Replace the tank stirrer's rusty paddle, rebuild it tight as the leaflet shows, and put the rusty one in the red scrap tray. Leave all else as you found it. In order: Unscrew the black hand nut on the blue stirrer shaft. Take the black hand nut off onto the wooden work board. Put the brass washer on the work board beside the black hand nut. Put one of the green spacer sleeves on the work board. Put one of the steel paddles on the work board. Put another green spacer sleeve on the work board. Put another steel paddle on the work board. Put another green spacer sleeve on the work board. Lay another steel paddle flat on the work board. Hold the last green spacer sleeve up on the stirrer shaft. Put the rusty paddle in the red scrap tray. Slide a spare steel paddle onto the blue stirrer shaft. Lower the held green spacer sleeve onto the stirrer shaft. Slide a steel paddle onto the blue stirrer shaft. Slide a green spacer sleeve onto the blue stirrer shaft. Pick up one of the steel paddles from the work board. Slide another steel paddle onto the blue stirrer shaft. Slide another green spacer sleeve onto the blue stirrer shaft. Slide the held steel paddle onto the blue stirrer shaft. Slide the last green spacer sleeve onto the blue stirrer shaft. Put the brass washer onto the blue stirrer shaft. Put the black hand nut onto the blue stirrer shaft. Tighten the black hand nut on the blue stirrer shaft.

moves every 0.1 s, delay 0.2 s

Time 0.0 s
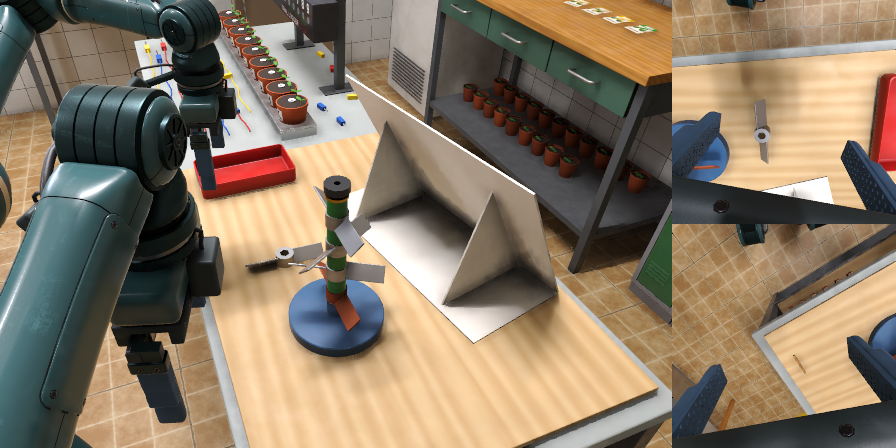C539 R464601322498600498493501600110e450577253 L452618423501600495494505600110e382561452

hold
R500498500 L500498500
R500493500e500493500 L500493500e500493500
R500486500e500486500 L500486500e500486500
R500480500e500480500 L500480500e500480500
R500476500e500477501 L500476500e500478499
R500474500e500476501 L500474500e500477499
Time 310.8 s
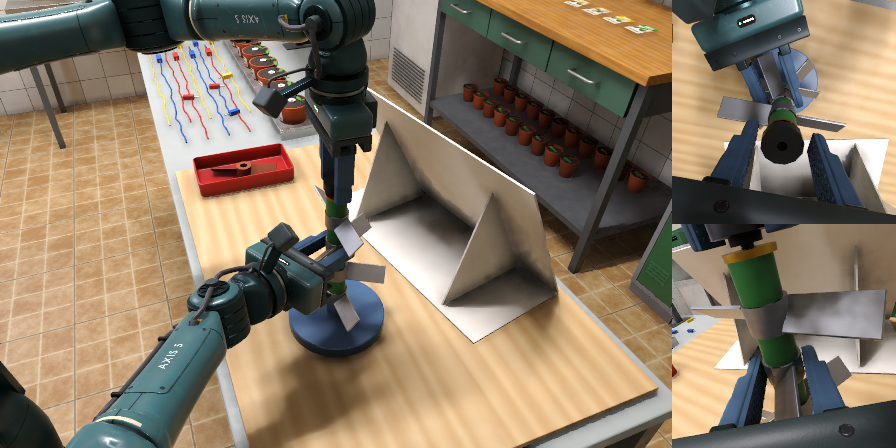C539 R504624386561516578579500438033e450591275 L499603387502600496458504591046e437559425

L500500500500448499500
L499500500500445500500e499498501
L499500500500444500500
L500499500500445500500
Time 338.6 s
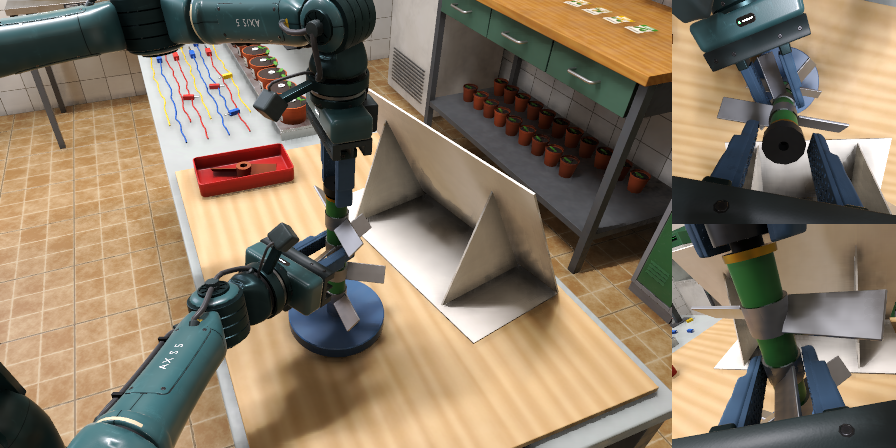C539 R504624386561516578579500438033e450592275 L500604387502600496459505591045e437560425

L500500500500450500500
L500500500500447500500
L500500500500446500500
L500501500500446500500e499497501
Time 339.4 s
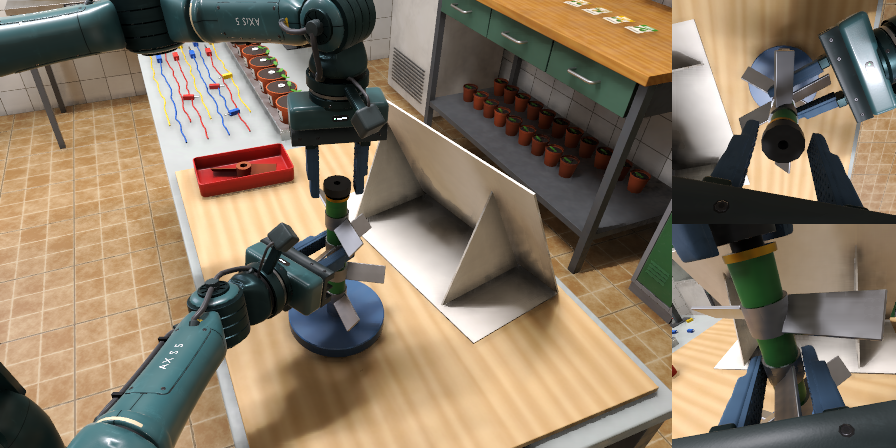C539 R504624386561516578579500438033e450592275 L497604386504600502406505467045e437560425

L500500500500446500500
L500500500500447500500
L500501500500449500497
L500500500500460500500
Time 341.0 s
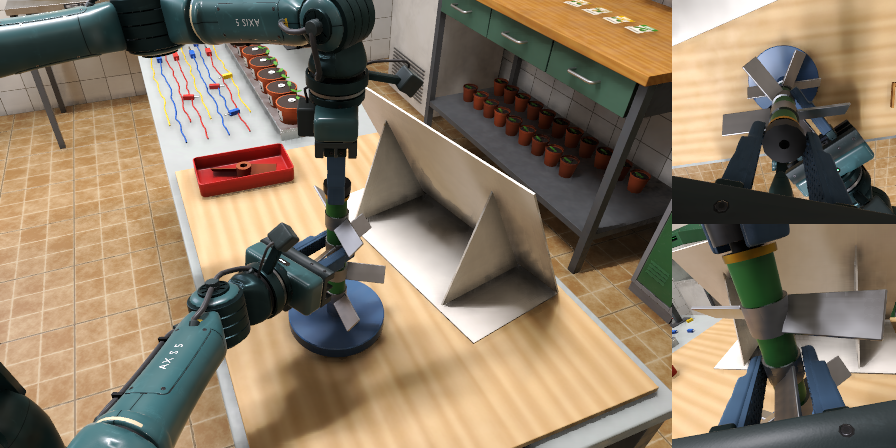C539 R504624386561516578579500438033e450592275 L497604383500600504497504400035e437561425

L500500500500507500500
L500500500500513500500
L500500500500516500500
L500500500500517500500
L500500500500517500500
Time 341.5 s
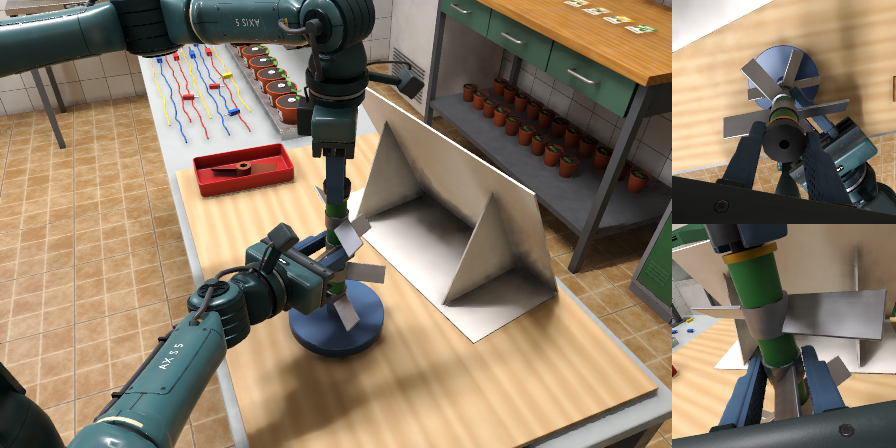C539 R504624386561516578579500438033e450592275 L497604384500600504486504401034e437561425

L500500500500516500500
L500500500500511500500
hold
hold
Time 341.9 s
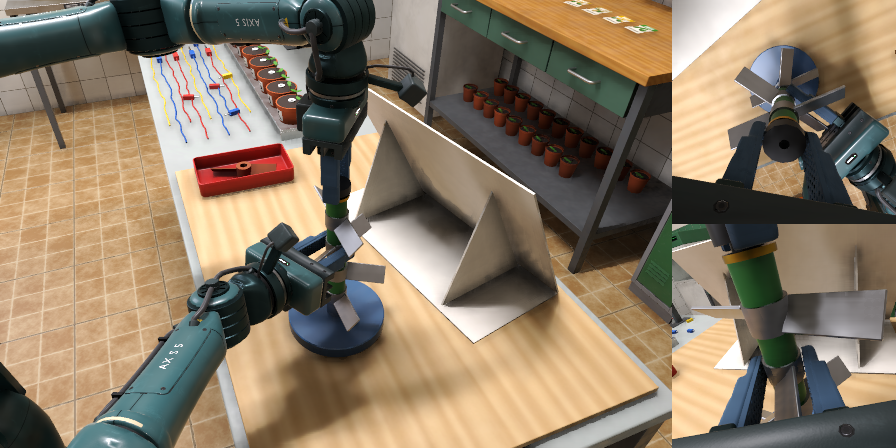C539 R504624386561516578579500438033e450592275 L497604384501600504465504406034e437560425

L500500500500509500500
L500499500500517500500
L500499500500521500500
L500499500500522500500
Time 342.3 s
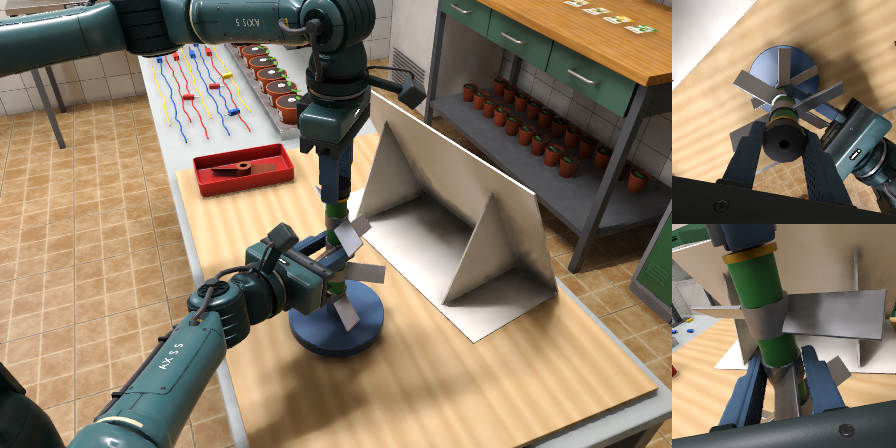C539 R504624386561516578579500438033e450592275 L496604384502600504453504412034e437560425

L500499500500522500500
L500499500500522500500
L500499500500522500500
L500499500500521500500
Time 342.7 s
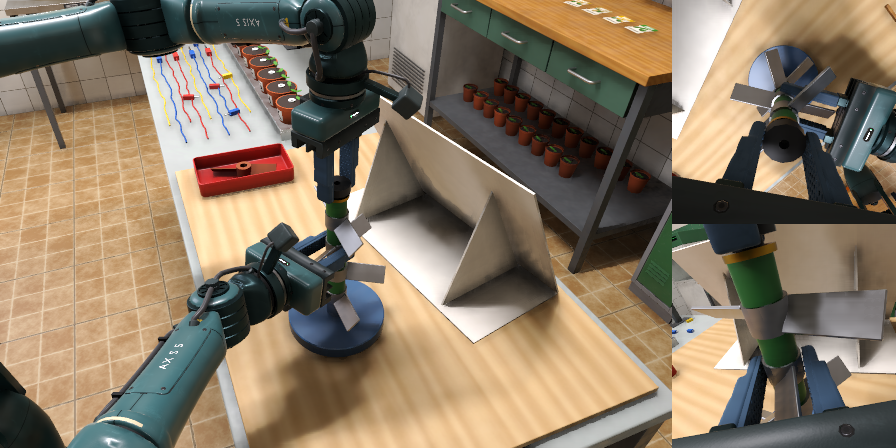C539 R504624386561516578579500438033e450592275 L496604385503600504432504427034e437560425

L500499500500514500500
hold
hold
hold
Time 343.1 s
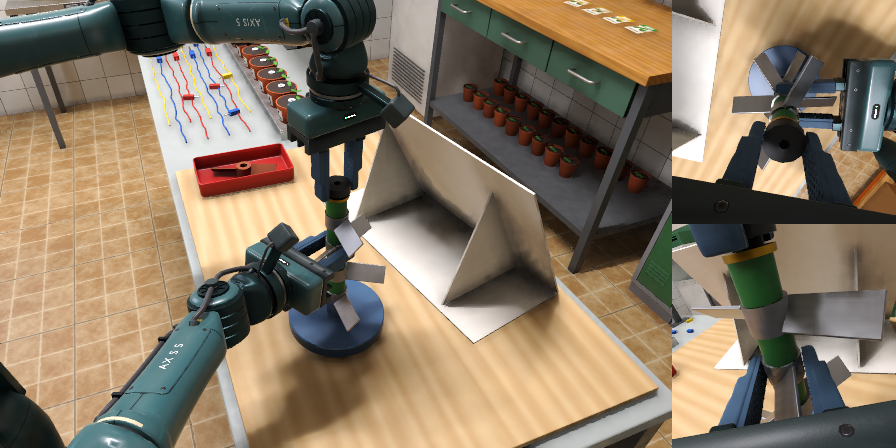C539 R504624386561516577578500438033e450592275 L497604386503600503417504444034e437560425

hold
L500498499
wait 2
L500498499500509500500
L500498499500518500500
L500498500500522500500
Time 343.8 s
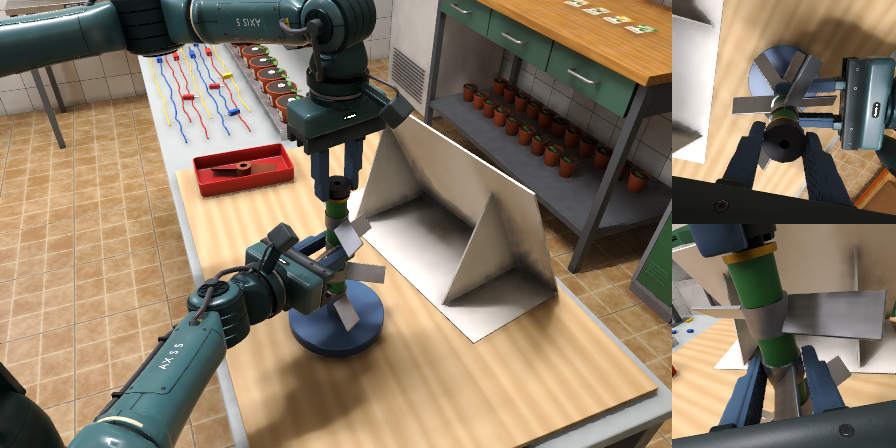C539 R504624386561516577578500438033e450592275 L497604386503600503415504448034e437560425

L500498500500522500500
L500498500500522500500
L500498500500523500500
L500498499500523500500
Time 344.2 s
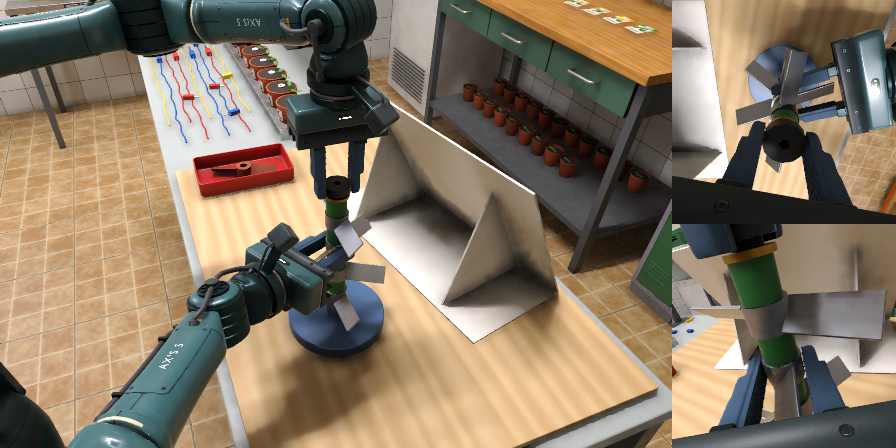C539 R504624386561516577578500438033e450592275 L497604386504600502403504475034e437560425

L500498499500521500500
L499498499500514500500
hold
hold
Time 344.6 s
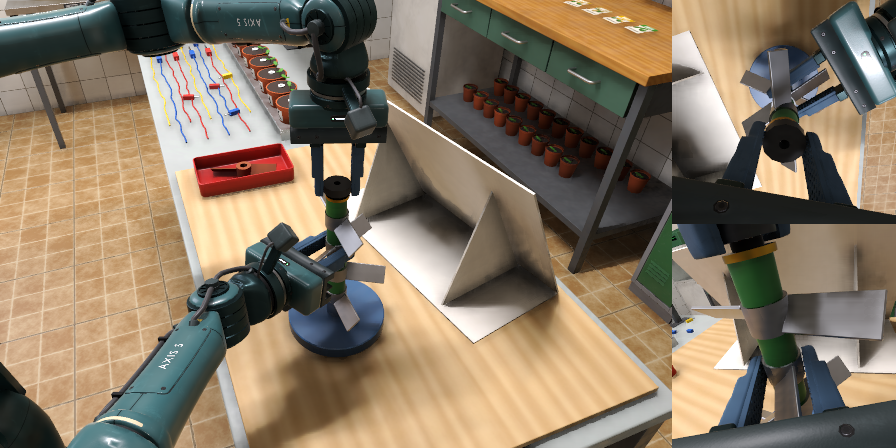C539 R504624386561516577578500438033e450592275 L497604387504600501400504501035e437560425

L499498499500506500500
L499498499500511500500
L499498499500514500500
L499498499500513500500
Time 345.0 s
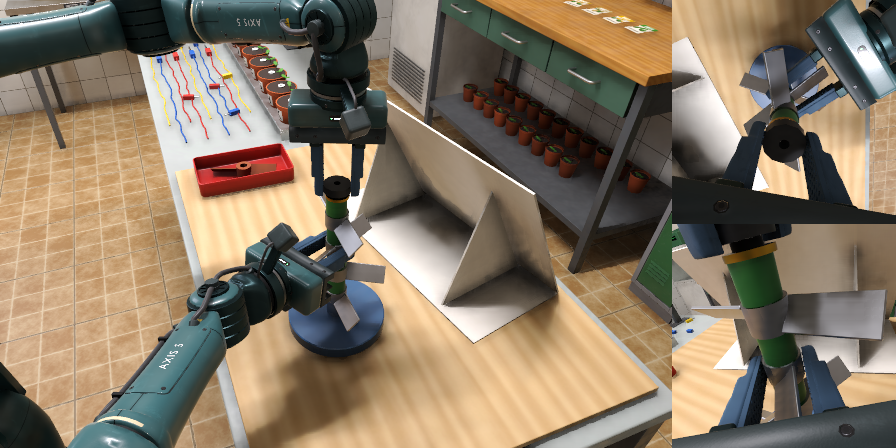C539 R504624386561516577578500438033e450592275 L497604387505600500401504510035e437560425

L499498499500509500500
hold
hold
L499498499499507500500
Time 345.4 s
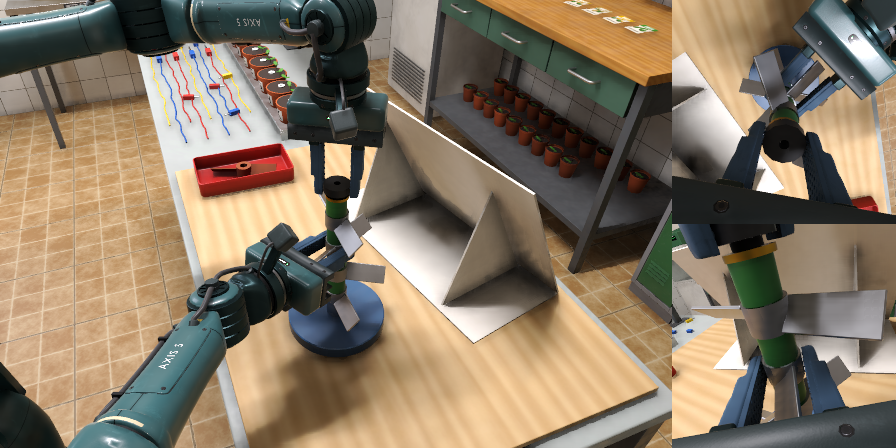C539 R504624386561516577578500438033e450592275 L498604387505600500402505518035e437560425

L499498499499512500500
L499498499500514500500
L499498499500513500500
hold
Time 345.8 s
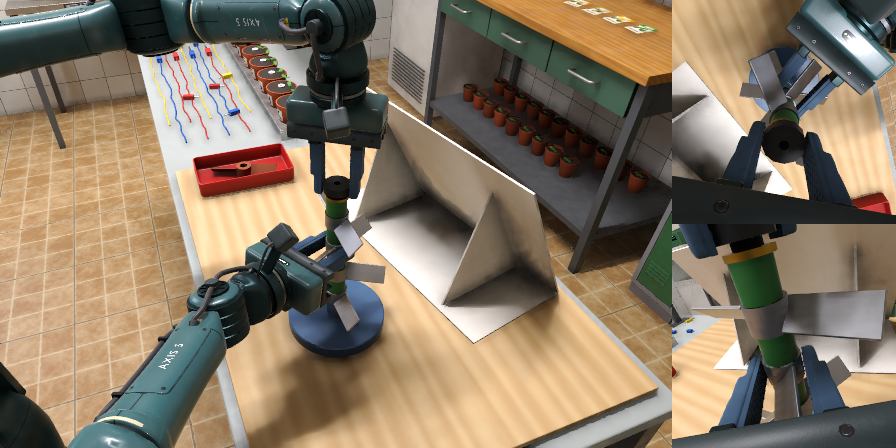C539 R504624386561516577578500438033e450592275 L498604387505600499405505530035e437560425

L499499500500504500500
hold
hold
L499498500500507500500
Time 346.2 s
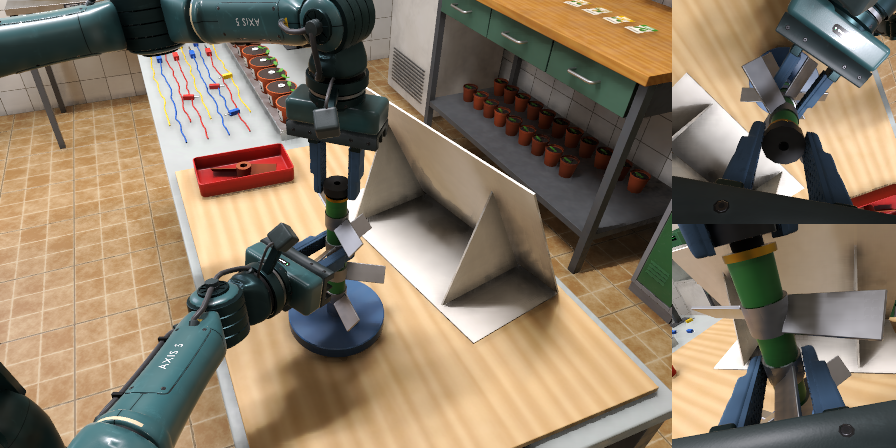C539 R504624386561516577578500438033e450592275 L498604387505600498407505536035e437560425

L499498501500512500500
L499499500500515500500
L499499500500515500500
L499499500501515500500
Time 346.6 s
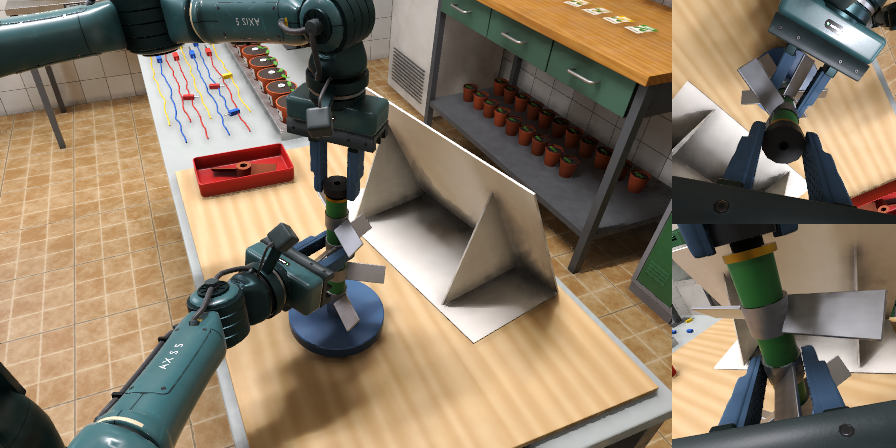C539 R504624386561516577578500438033e450592275 L498604387505600498412505548034e437560425

L499499500501514500500
L499499500500509501500
hold
hold
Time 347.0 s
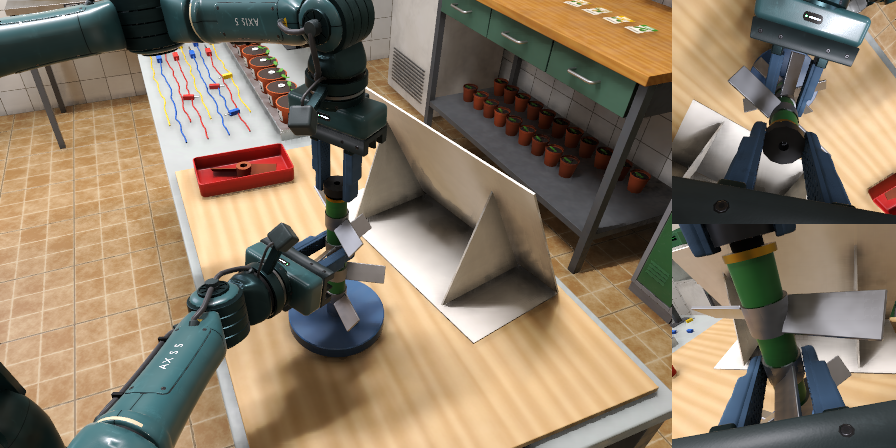C539 R504624386561516577578500438033e450592275 L498604387504600497422505563032e437560425

L499499501500506500500
L499499501500509500500
L500499500500512500500
L499499500500513500500
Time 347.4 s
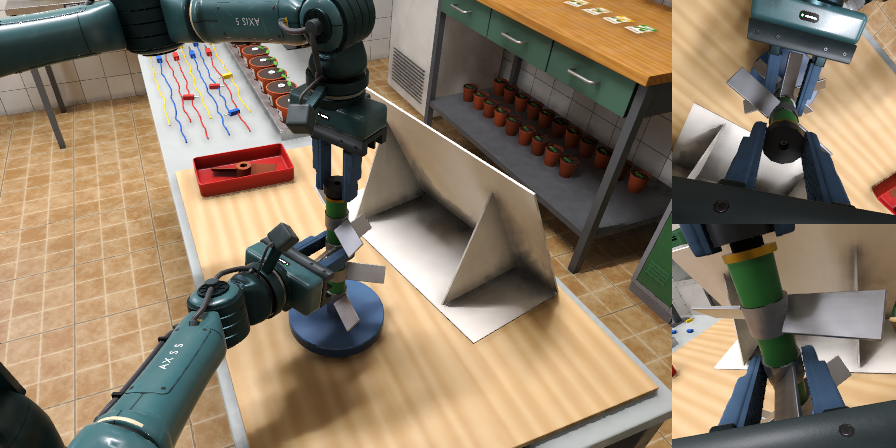C539 R504624386561516577578500438033e450592275 L499604387504600497425505566033e437560425

hold
hold
hold
hold
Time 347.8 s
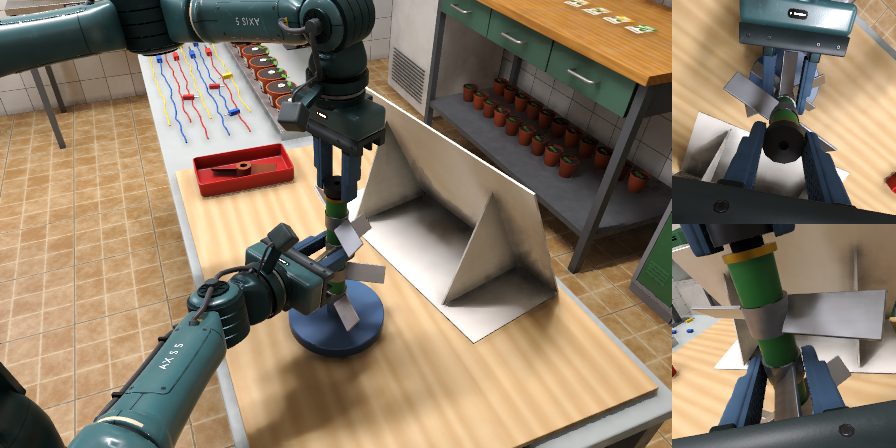C539 R504624386561516577578500438033e450592275 L499604387504600497431505572033e437560425

L499498501500502500500
hold
L499497500
hold
hold
R500500500500499500517 L499498501500501500521
hold
L499500501
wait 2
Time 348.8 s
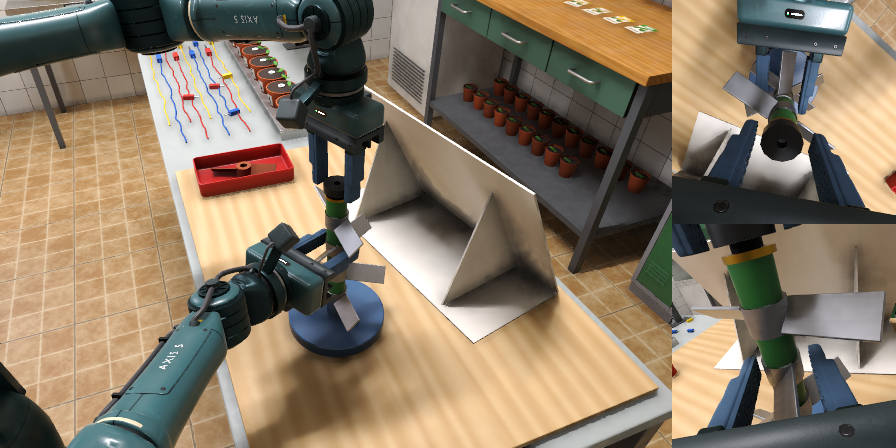C539 R504624386561516578579500438050e450592275 L498604387504600496431505572054e436560426

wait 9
L501501500
hold
hold
hold
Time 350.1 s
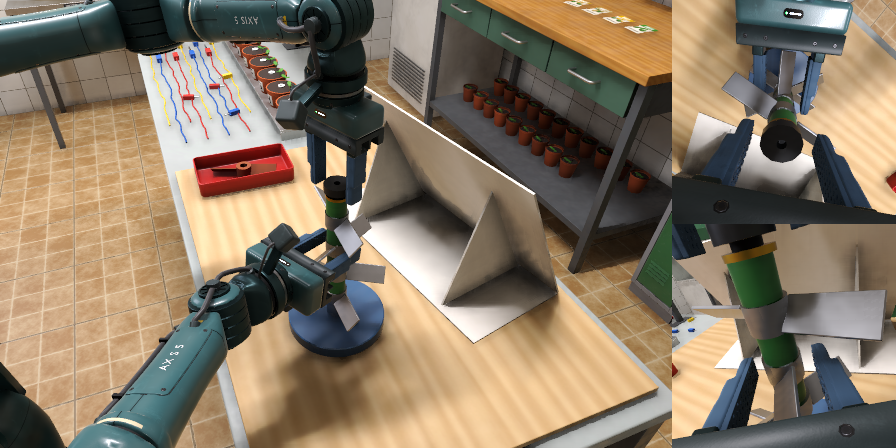C539 R504624386560516578579500439050e450592275 L499604387504600496431505572054e436560426

R496499496 L500494500
R492497491 L500487500
R488496485 L499479500
R485495482 L498477501
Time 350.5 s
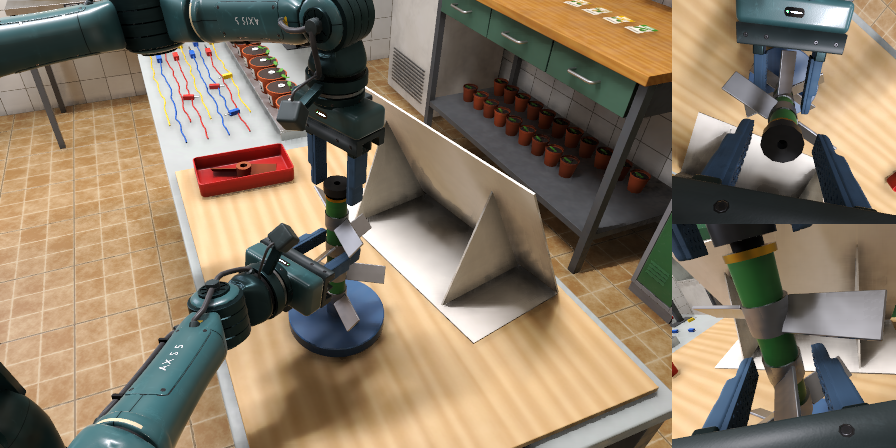C539 R503624385560516578579500439050e450591273 L499603388504600496431505572054e437559425

R484495481 L493481507
R484495481 L486488514
R484496482 L482494519e485493521
R485497481 L480496521
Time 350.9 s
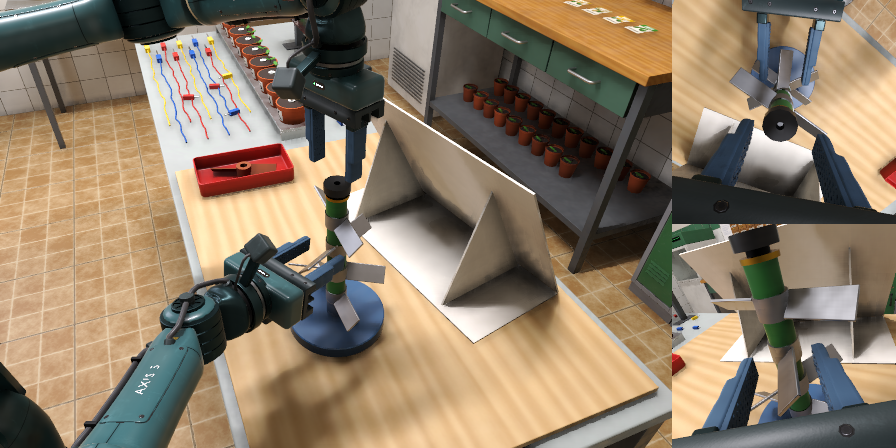C539 R497622378561516578579500439050e450590264 L497595389504600497431505572054e435556428

R485496480 L481497521e482494522
R485495480 L482497520
R485496480 L483496520
R485497481 L483496520
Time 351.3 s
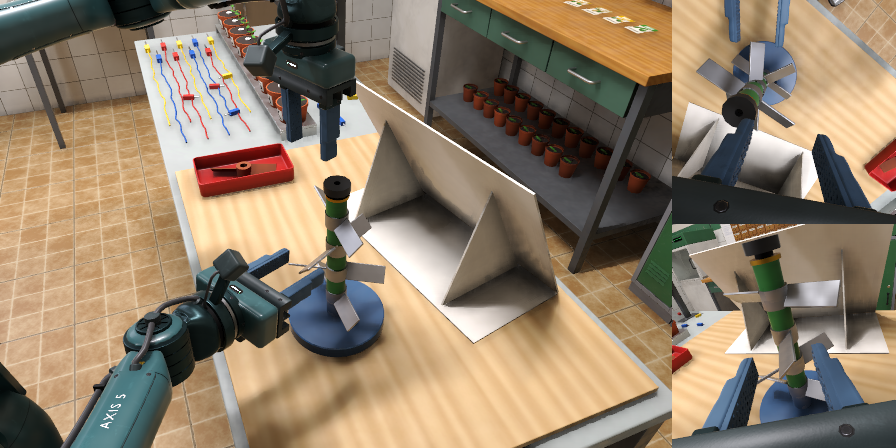C539 R490620370560516578579500439050e449589255 L489593398504600497431505572054e427553437

R489496486 L484495520
R493497492 L484496519
R496499497 L488496515
L492497510
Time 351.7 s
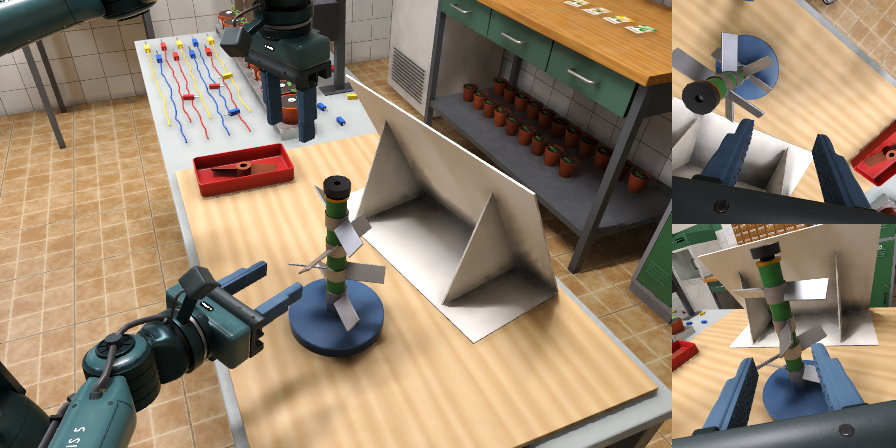C539 R485619363561516578579500439050e448588248 L482591406504600496431505572054e420554444

L496498505
hold
L500500500
hold
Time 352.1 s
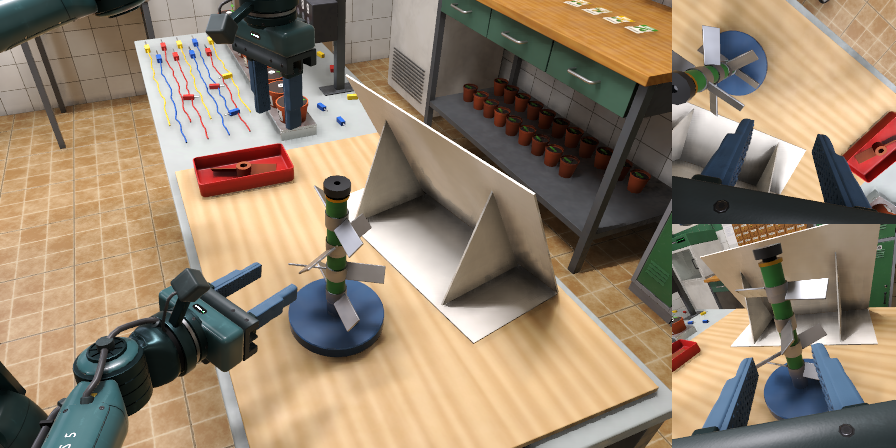C539 R484619362560516578579500439050e448588248 L479590410504600496431505572054e417554446

hold
hold
hold
hold
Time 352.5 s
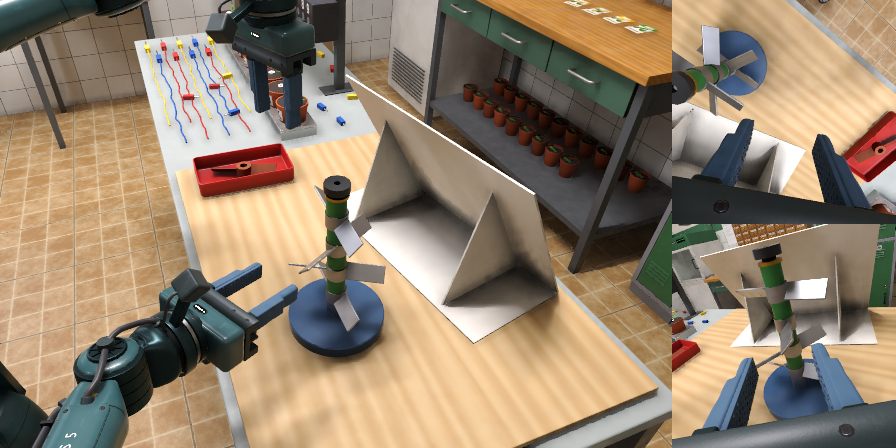C539 R484619362560516578579500439050e448588248 L479590410504600496431505572054e417554446

hold
hold
hold
hold
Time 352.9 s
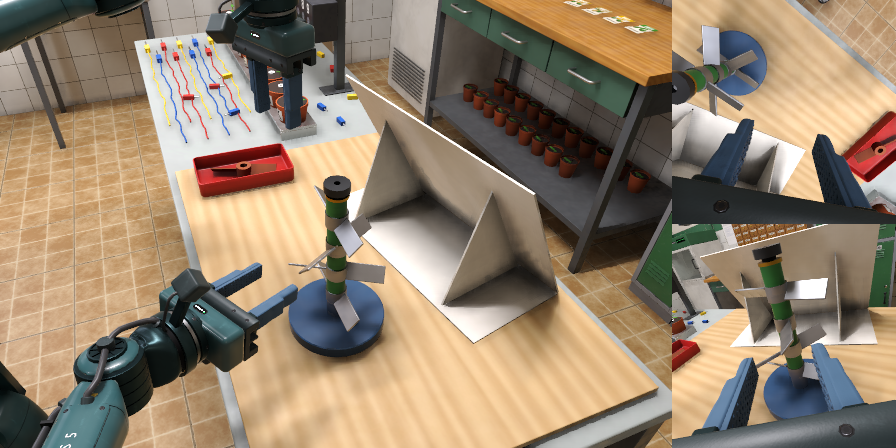C539 R484619362560516578579500439050e448588248 L479590410504600496431505572054e417554446

done
